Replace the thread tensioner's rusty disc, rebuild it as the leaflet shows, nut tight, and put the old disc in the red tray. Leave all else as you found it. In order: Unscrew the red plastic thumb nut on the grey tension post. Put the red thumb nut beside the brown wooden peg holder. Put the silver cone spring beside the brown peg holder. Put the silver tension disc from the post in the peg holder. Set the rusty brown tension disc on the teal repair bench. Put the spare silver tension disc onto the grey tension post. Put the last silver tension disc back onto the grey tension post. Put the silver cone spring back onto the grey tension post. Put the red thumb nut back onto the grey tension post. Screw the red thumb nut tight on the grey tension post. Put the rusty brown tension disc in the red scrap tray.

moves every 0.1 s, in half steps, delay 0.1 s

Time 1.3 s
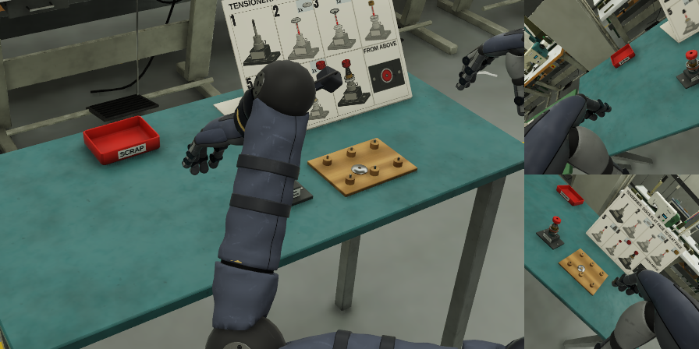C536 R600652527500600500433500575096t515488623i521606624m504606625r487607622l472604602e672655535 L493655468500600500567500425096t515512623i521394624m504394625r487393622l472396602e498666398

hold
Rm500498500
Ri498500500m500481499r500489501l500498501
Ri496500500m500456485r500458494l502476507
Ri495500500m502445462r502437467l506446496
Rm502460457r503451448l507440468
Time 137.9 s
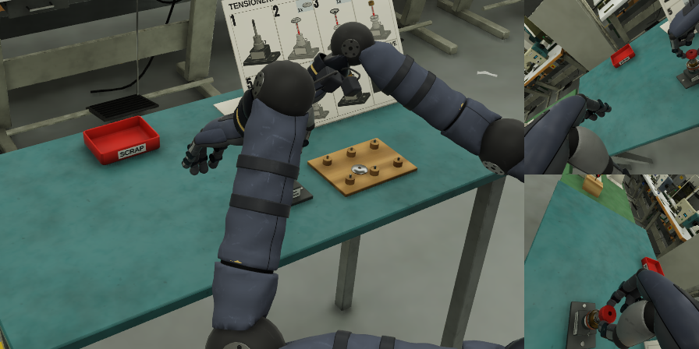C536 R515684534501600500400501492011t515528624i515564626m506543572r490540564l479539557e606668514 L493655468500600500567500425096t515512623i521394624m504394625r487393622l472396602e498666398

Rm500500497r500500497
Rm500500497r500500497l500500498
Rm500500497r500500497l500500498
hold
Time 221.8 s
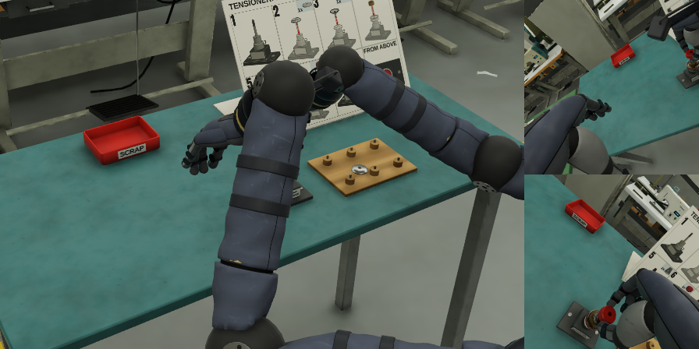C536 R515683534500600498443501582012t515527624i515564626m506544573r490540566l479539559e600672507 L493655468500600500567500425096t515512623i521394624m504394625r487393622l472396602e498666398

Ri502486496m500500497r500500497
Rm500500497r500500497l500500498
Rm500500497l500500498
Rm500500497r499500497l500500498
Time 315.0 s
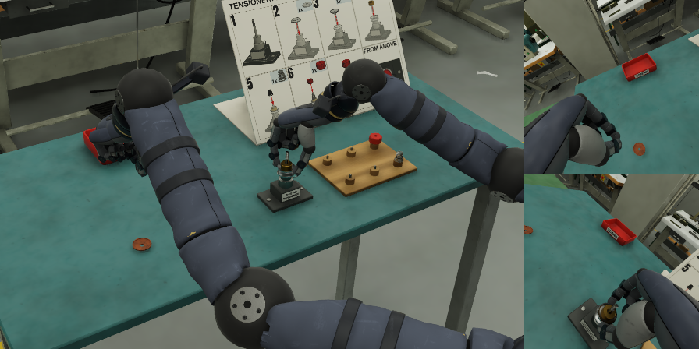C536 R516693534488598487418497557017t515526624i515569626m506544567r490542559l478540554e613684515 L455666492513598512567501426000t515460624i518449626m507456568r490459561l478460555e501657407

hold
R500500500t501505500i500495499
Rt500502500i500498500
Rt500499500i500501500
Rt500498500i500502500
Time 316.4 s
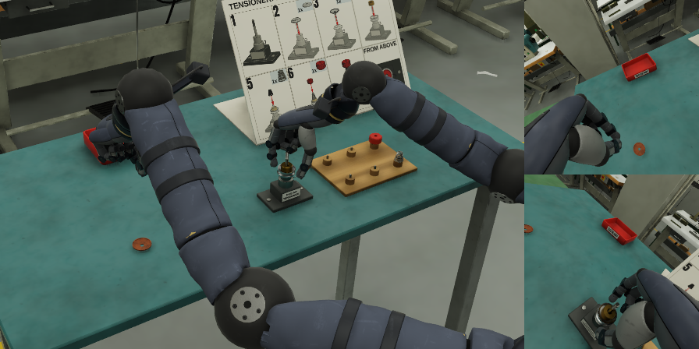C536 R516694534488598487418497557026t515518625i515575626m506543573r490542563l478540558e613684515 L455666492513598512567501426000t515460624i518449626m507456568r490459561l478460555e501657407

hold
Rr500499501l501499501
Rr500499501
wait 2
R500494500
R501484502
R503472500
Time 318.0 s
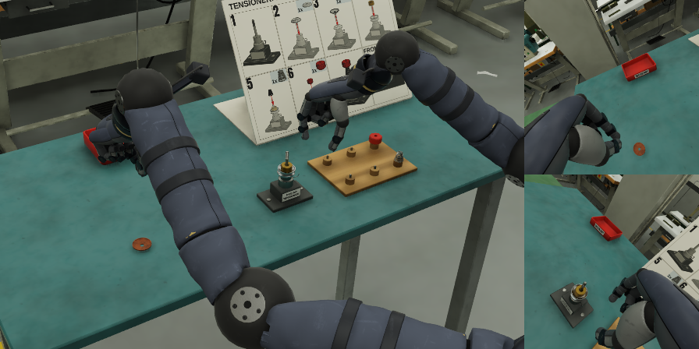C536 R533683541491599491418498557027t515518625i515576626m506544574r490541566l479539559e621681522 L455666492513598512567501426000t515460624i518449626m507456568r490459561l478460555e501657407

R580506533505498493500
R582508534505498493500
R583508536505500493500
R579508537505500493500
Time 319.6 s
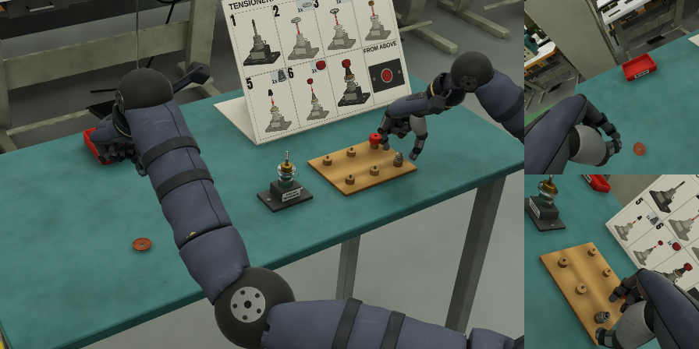C536 R573700560500600500417500556027t515518625i515576626m506544574r490541566l479539559e658695528 L455666492513598512567501426000t515460624i518449626m507456568r490459561l478460555e501657407

hold
Rt500505500i500494500
R500502500t500506500i500493500
R503506500t500506500i500493500
R503512500t500503499i500497499
R503514500t500505499i500493499m500500499r500500499
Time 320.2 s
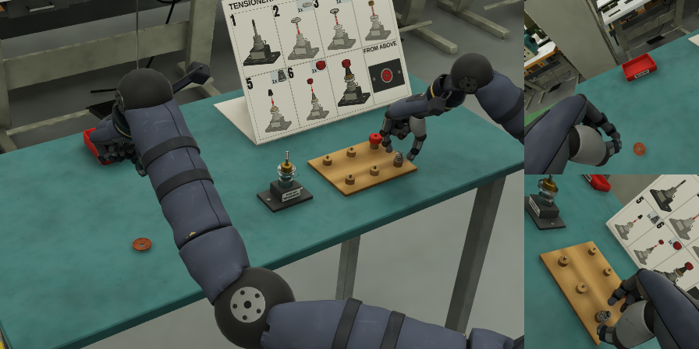C536 R573701560500600500417500556017t515524625i515568626m506544574r490541566l479539559e658695528 L455666492513598512567501426000t515460624i518449626m507456568r490459561l478460555e501657407

R503512500t500503500i500498500m499500500r500500501
R501508502t500502500i500497500r499500500
Ri500502500m500500501r500500501
hold
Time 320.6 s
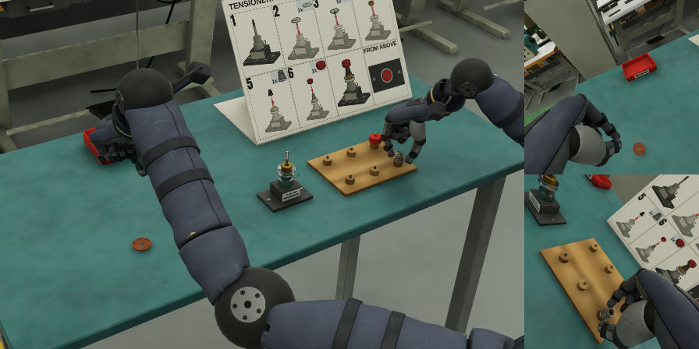C536 R573703560500600500417500556012t515528624i516565625m506544574r490540566l479539559e659696527 L455666492513598512567501426000t515460624i518449626m507456568r490459561l478460555e501657407

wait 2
Rt500503500i500496500
Rt500504500
Ri500495500
Rt499504500i500495500
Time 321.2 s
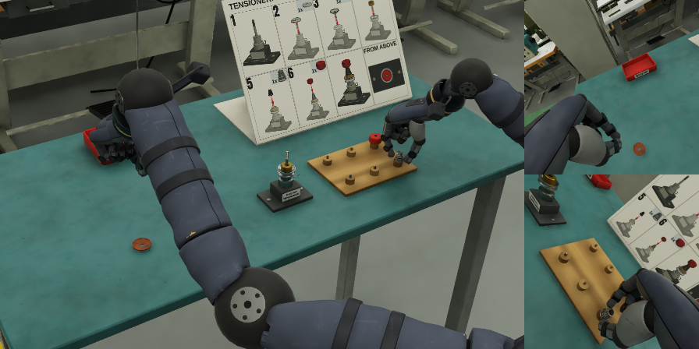C536 R573703560500600500417500556009t516530624i516564625m506544575r490540566l479539559e659696527 L455666492513598512567501426000t515460624i518449626m507456568r490459561l478460555e501657407

Ri500495500
Rt499500500i500498500
Rt501504499i501495498m500500498r500500498l500500499
Rm500500497r500500497l500500497
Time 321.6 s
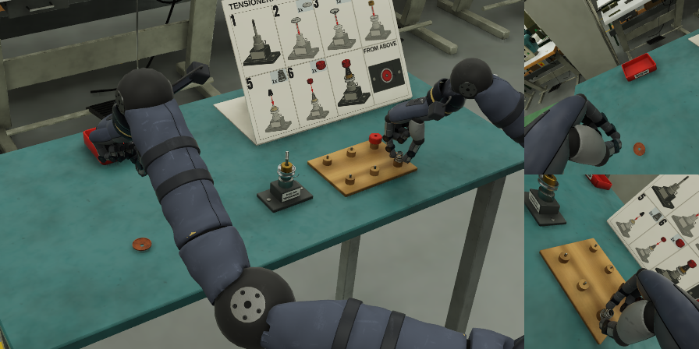C536 R573703560500600500417500556006t515532625i515561626m506544575r490540566l479539559e659696527 L455666492513598512567501426000t515460624i518449626m507456568r490459561l478460555e501657407

Rt501507498i501494498m500500497
Rm500500497r500500497l500500498
Rm500500497r500500497l500501498
Rm500500497
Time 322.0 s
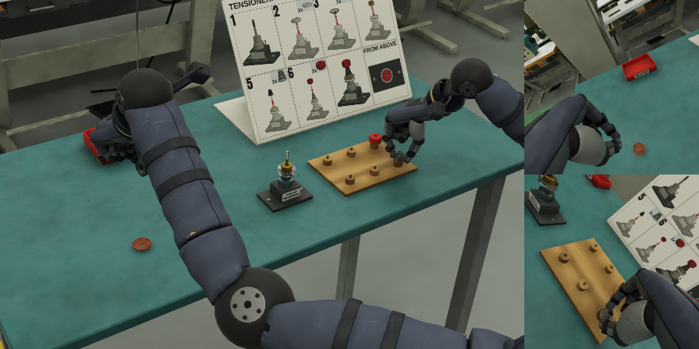C536 R573703560500600500417500556005t515532624i516560625m506544571r491540563l479539556e659696527 L455666492513598512567501426000t515460624i518449626m507456568r490459561l478460555e501657407

hold
Rm500500498r499501499
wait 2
R502496499
R502492499
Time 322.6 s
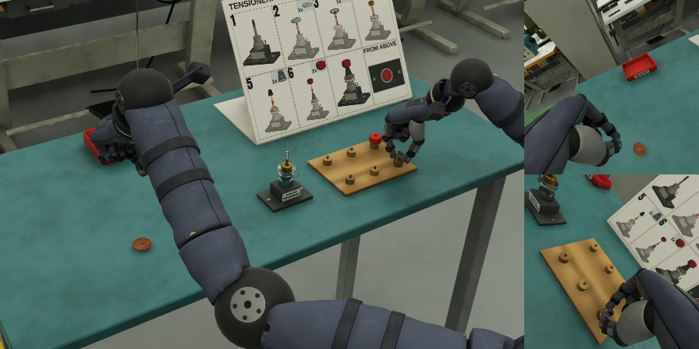C536 R573703560500600500417500556005t515532624i516560625m507544568r490541560l478540555e659696527 L455666492513598512567501426000t515460624i518449626m507456568r490459561l478460555e501657407

R500482500
R500474500
R500464500
R497458500
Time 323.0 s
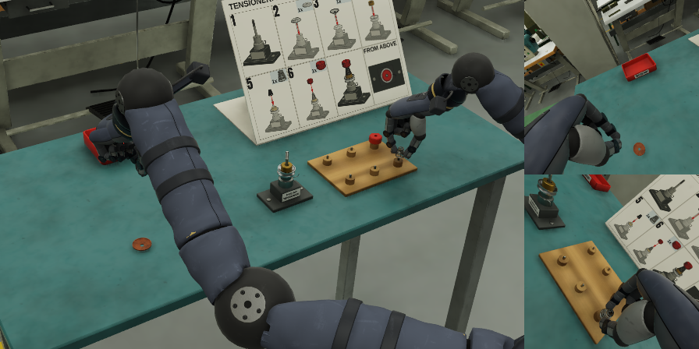C536 R573700560500600500417500556005t515532624i516560625m507544567r490541560l478540555e658695528 L455666492513598512567501426000t515460624i518449626m507456568r490459561l478460555e501657407

R496454498
R492450496
R481446492
R467448485
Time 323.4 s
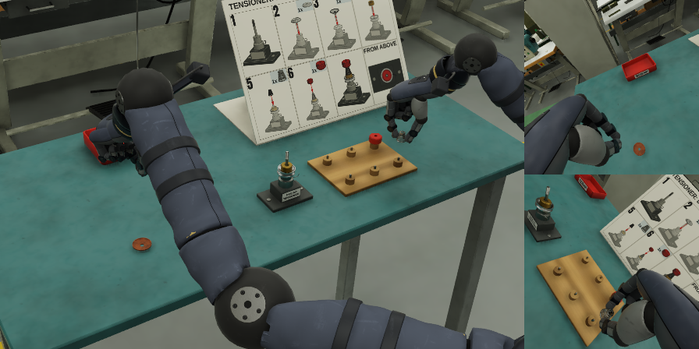C536 R572690560500600500417500556005t515532624i516560625m507544567r490541560l478540555e654689530 L455666492513598512567501426000t515460624i518449626m507456568r490459561l478460555e501657407

R454458478
R444468476
R436480472
R434488469
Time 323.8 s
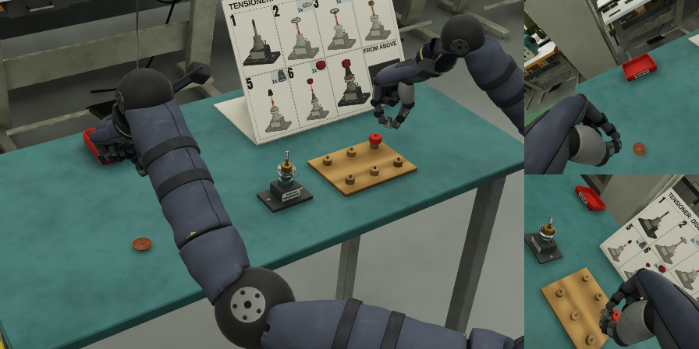C536 R563681555500600500417500556005t515532624i516560625m507544567r490541560l478540555e643683530 L455666492513598512567501426000t515460624i518449626m507456568r490459561l478460555e501657407

R433494464
R433494464
R432492467
R432492467500500500500
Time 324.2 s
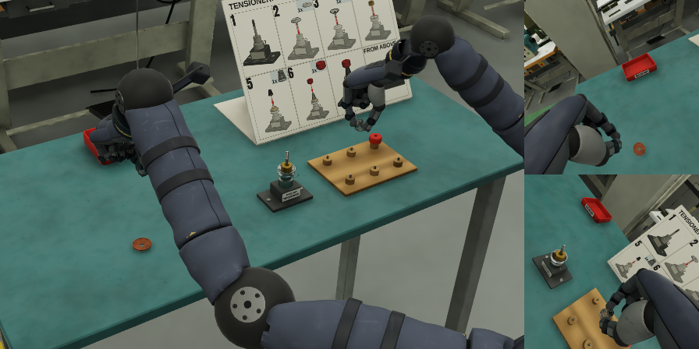C536 R548679548500600500417501556005t515532624i516560625m507544567r490541560l478540555e630679527 L455666492513598512567501426000t515460624i518449626m507456568r490459561l478460555e501657407

R434492469e451472480
R436494469e459466484
R439494472e463466483
R442494472e461466480
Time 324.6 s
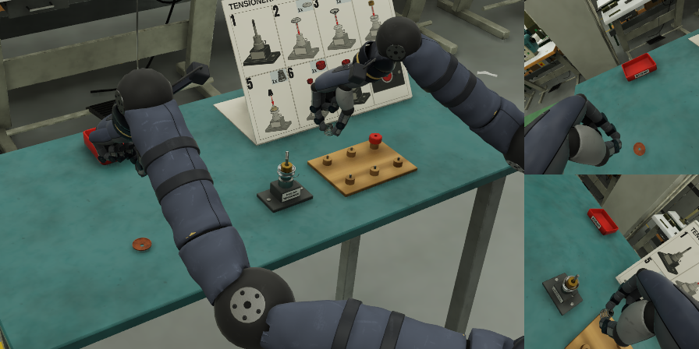C536 R533677541501600499417501556005t515533624i516560625m507544567r490541560l478540555e619673523 L455666492513598512567501426000t515460624i518449626m507456568r490459561l478460555e501657407

R444494476e459474474
R450496479
R459504481
R467510485
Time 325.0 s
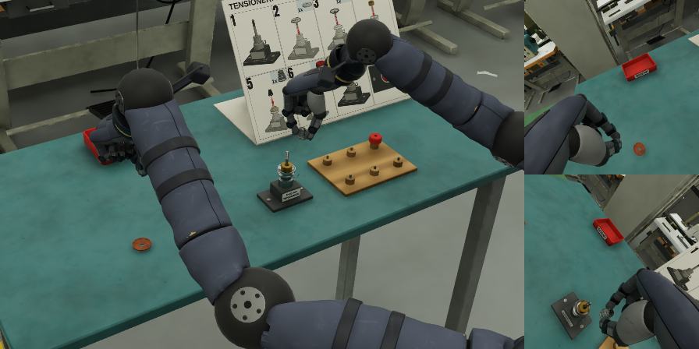C536 R521676536501600499417501556005t515533624i516560625m507544567r490541560l478540555e610667517 L455666492513598512567501426000t515460624i518449626m507456568r490459561l478460555e501657407

R480518491
R492522496t502506499
R499520498
R500512500
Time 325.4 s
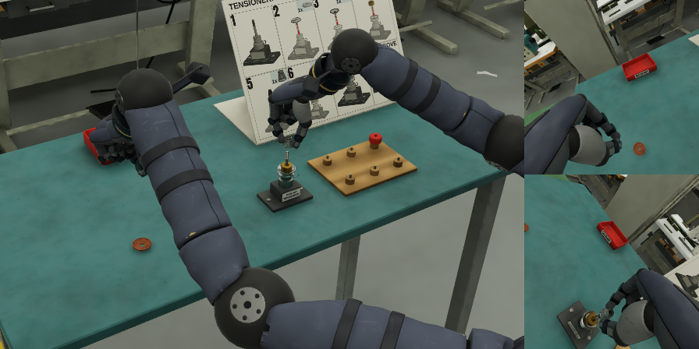C536 R516680534501600499417501556005t516532624i516560625m507544567r490541560l478540555e607667515 L455666492513598512567501426000t515460624i518449626m507456568r490459561l478460555e501657407

R502506499
hold
hold
hold
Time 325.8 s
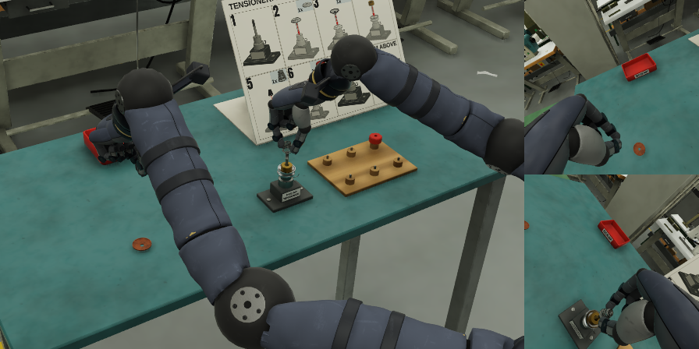C536 R516681534500600500417500556005t517532624i516560625m507544567r490541560l478540555e608669515 L455666492513598512567501426000t515460624i518449626m507456568r490459561l478460555e501657407

R501502502
R500506503t499506499
R500508503
R500508503
R500508500
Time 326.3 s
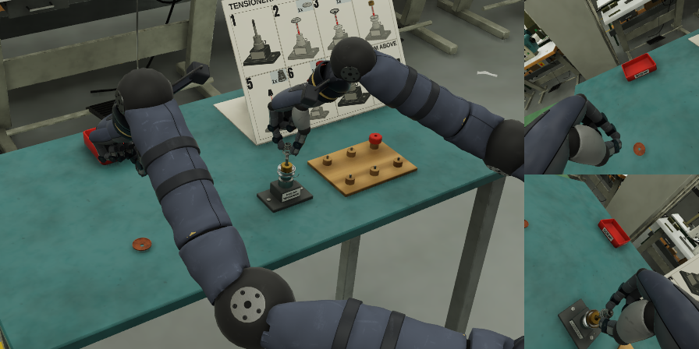C536 R516683534500600499417501556005t516532625i516560625m507544567r490541560l478540555e608669515 L455666492513598512567501426000t515460624i518449626m507456568r490459561l478460555e501657407

R500510500
R500510500
R500508500
R500508500
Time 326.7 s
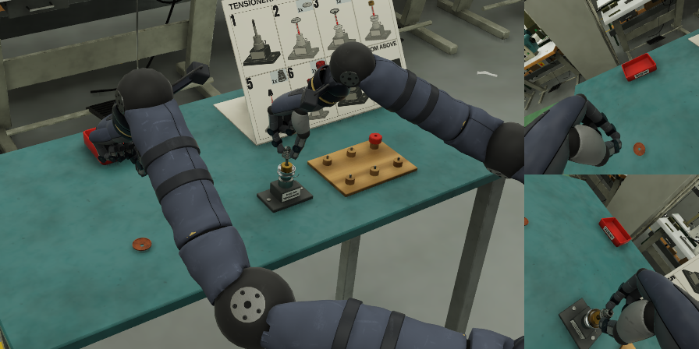C536 R515685534500600500417501556005t515532625i516560625m507544567r490541560l478540555e608671515 L455666492513598512567501426000t515460624i518449626m507456568r490459561l478460555e501657407

R502510499
R502510499
R500508500
R500508500
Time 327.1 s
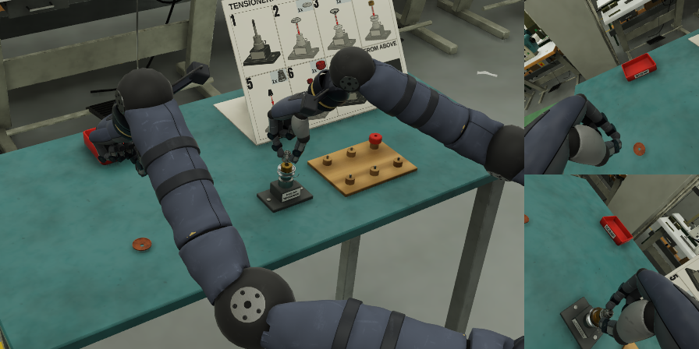C536 R516687534500600499417501556005t515532625i516560625m507544567r490541560l478540555e608672515 L455666492513598512567501426000t515460624i518449626m507456568r490459561l478460555e501657407

R500510500
R500508500
R502508499
R502506499t501506498i500495499
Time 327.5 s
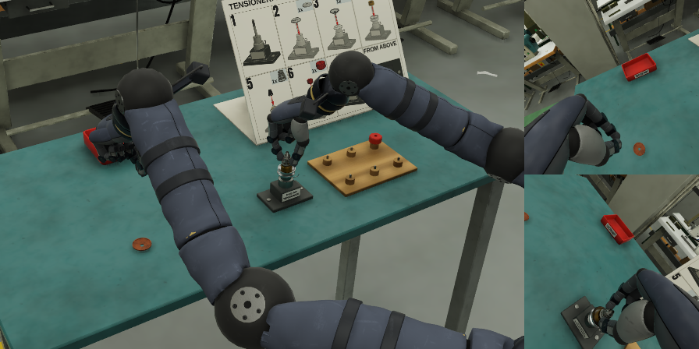C536 R516689534500600500417501556005t515532625i516560625m507544567r490541560l478540555e609673515 L455666492513598512567501426000t515460624i518449626m507456568r490459561l478460555e501657407

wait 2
Rt500503499i500497499
Rt500500501i500500499
R500502500t500498500i500501500
Rt500497500i500503500
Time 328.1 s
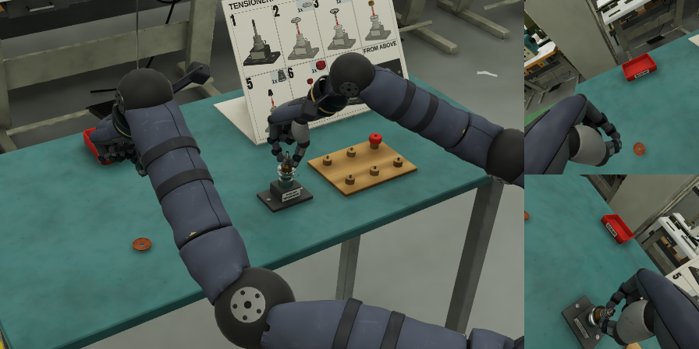C536 R516689534500600500417500556006t515532625i515561625m507544567r490541560l478540555e609674515 L455666492513598512567501426000t515460624i518449626m507456568r490459561l478460555e501657407

Rt500496500i500504500
Rt500493500i500508500m500500502r500500501l500500501
Rt500490500i500510500r500500502l500500502
Rm500500502
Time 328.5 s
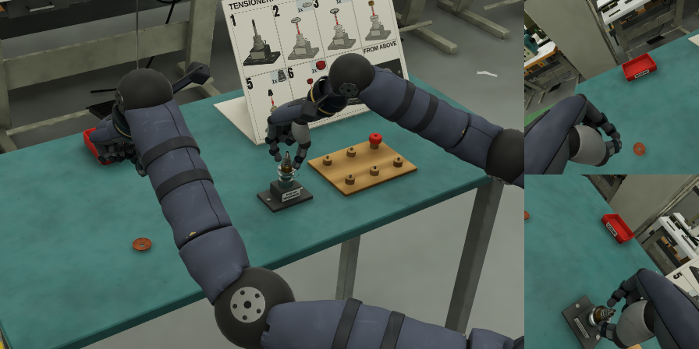C536 R516690534500600500417501556015t515526625i516568626m507544568r490541561l478540555e609674515 L455666492513598512567501426000t515460624i518449626m507456568r490459561l478460555e501657407

Rt500496500m500500502r500500502l500500502
Rm500500505r500500502
Rr500500502
Rr500500502l501500501
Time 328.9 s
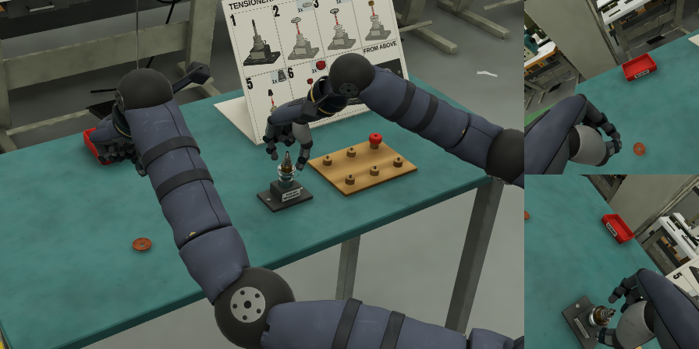C536 R516690534500600500417501556024t515520625i516573625m507544573r490541563l478540557e609674515 L455666492513598512567501426000t515460624i518449626m507456568r490459561l478460555e501657407

hold
hold
Rr500499501l500499501
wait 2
R500492500
R500484500
R502474499
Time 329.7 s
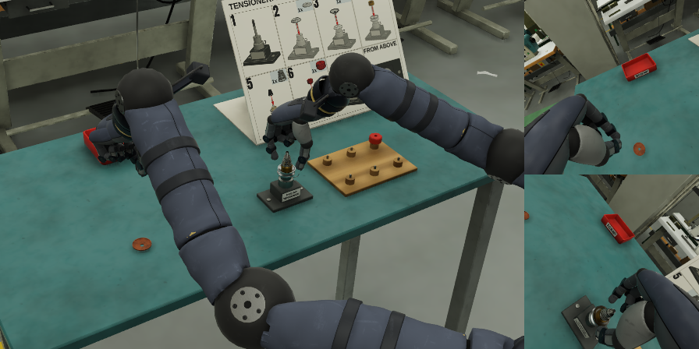C536 R516689534500600500417501556024t515520625i516574625m507544574r490540566l478539559e609674515 L455666492513598512567501426000t515460624i518449626m507456568r490459561l478460555e501657407

R504464502
R513458513
R524460524
R539480538500496500500
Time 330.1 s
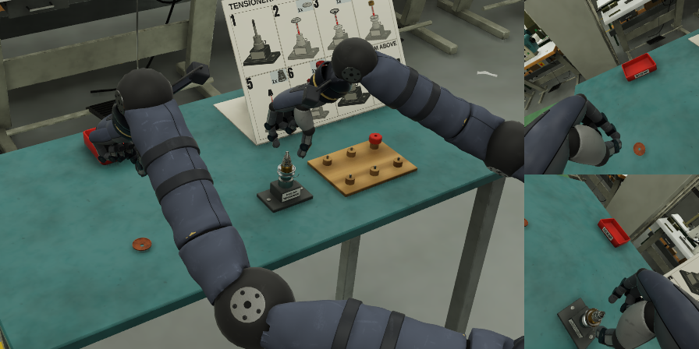C536 R517682535500600500417500556024t515520625i516574625m507544574r490540566l478539559e608670515 L455666492513598512567501426000t515460624i518449626m507456568r490459561l478460555e501657407

R552500548500494500500
R560510555500492500500e554518536
R564510557500492500500e557514536
R566510557500492500500
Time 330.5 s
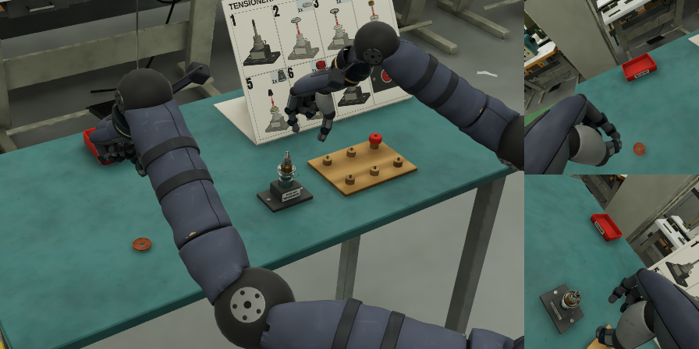C536 R527680545500600500415500553024t515520625i516574625m507544574r490540566l478539559e617671522 L455666492513598512567501426000t515460624i518449626m507456568r490459561l478460555e501657407

R569510557500492500500
R570510559500490500500
R569512560500490500500
R566512560499492498500
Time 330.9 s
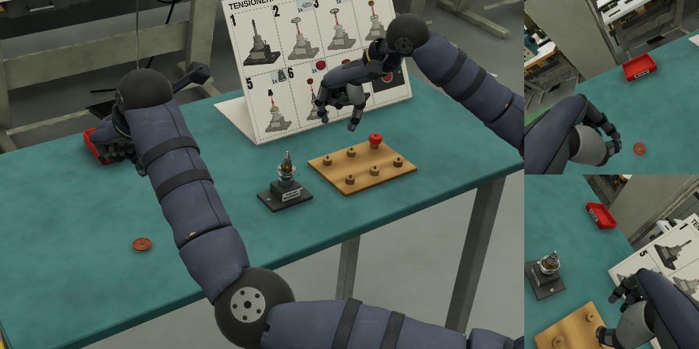C536 R542682558500600500412500547024t515520625i516574625m507544574r490540566l478539559e630675528 L455666492513598512567501426000t515460624i518449626m507456568r490459561l478460555e501657407

R564510557499492498500
R560512552500492500500
R555518546500494500500
R543530535500496500500
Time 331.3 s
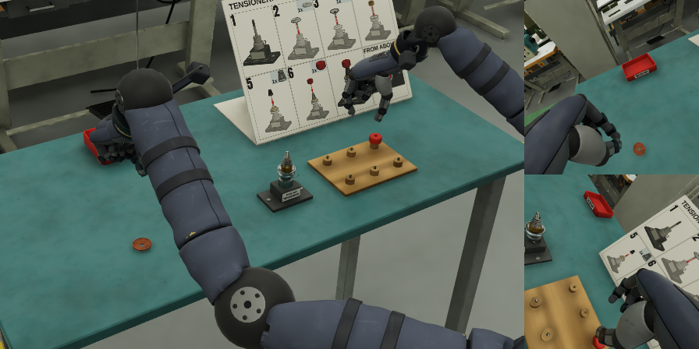C536 R556685570500600500409500541024t515520625i516574625m507544574r490540566l478539559e640677531 L455666492513598512567501426000t515460624i518449626m507456568r490459561l478460555e501657407

R528540521
R514546512
R505540506
R501530502
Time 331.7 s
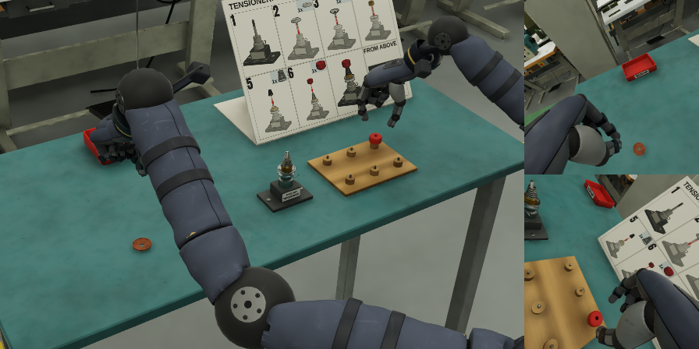C536 R563693576500600500408500540024t515520625i516574625m507544574r490540566l478539559e646681532 L455666492513598512567501426000t515460624i518449626m507456568r490459561l478460555e501657407

R502520499
hold
hold
hold
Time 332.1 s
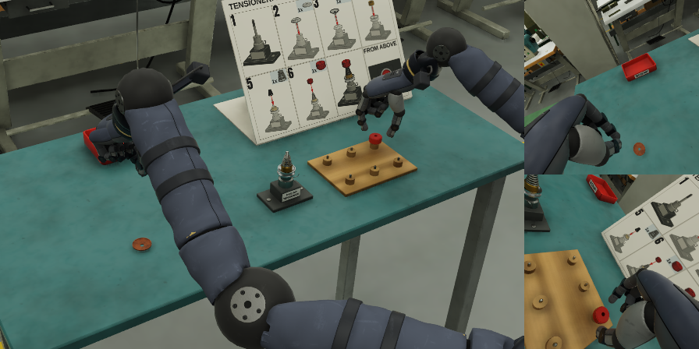C536 R564698576500600500408500540024t515520625i516574625m507544574r490540566l478539559e648684531 L455666492513598512567501426000t515460624i518449626m507456568r490459561l478460555e501657407

R500504500t500504499i500498499
R500508500t500507499i500495499m500500498r500500498l501500499
R497512500t500502500i500499500m500499500r501500500l501500500
R497514500t500504499i500497500m500500498r500500499l501500499
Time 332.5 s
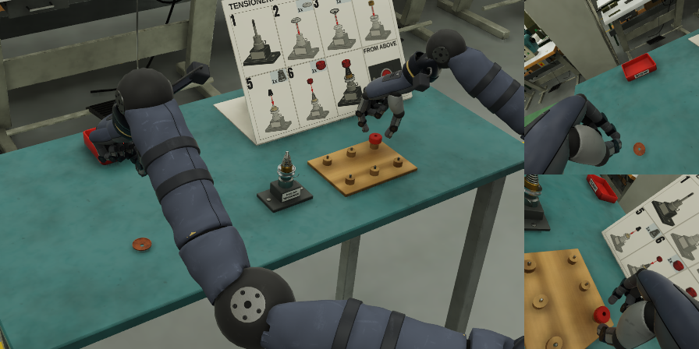C536 R563699576500600500408500540018t515525624i516570625m507544573r490540565l479539559e648684531 L455666492513598512567501426000t515460624i518449626m507456568r490459561l478460555e501657407

R499514498t500498500i500500501m500500501r500500501l500500501
R500514500
R500512500i499501500
R499508498
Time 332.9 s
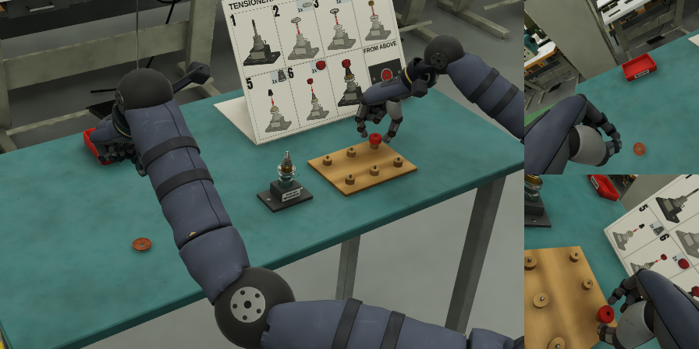C536 R563702576500600500408500540019t515524624i516571626m507544574r490540566l479539559e648686531 L455666492513598512567501426000t515460624i518449626m507456568r490459561l478460555e501657407

R499504498
hold
R500500500
hold
Rt500504500i500496500
hold
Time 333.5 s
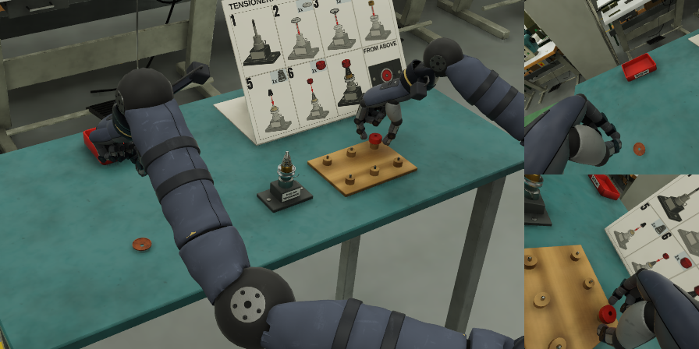C536 R563703576500600500408500540019t515523624i515571625m507544574r490540566l479539559e648686530 L455666492513598512567501426000t515460624i518449626m507456568r490459561l478460555e501657407

Rt500504500i500496500
Rt500503500i500495500
Rt499503500
Rt500499500i500499500
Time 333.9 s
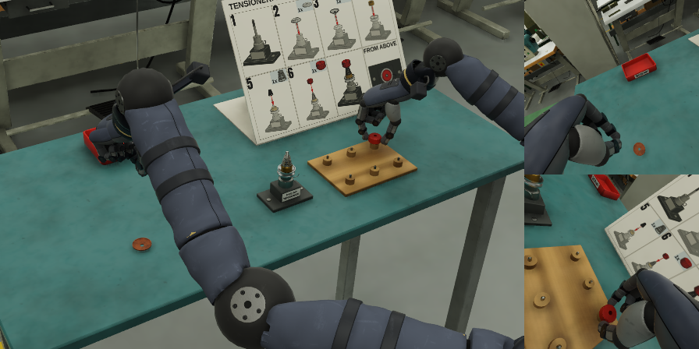C536 R563703576500600500408500540013t515527624i515566626m507544574r490540566l479539559e648686530 L455666492513598512567501426000t515460624i518449626m507456568r490459561l478460555e501657407

Rt500504499i501496499m500500499r500500499l500500499
Rt501507498i501493498m500500497r500500497l500500497
Ri501494498l501500497
Rt501507499i501493499m500500497r500500497
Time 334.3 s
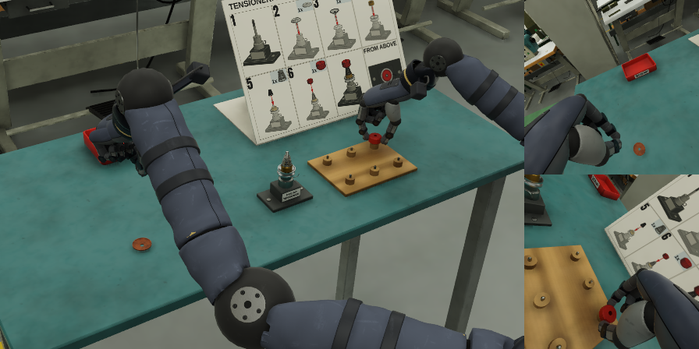C536 R563703576500600500408500540012t515528624i515565625m507544572r490540564l478539557e648686530 L455666492513598512567501426000t515460624i518449626m507456568r490459561l478460555e501657407

Rm500500497r500500497l501501498
Rm500500497l500500498
Rm500500497r500500497l500500498
Rm500500497l500500498
hold
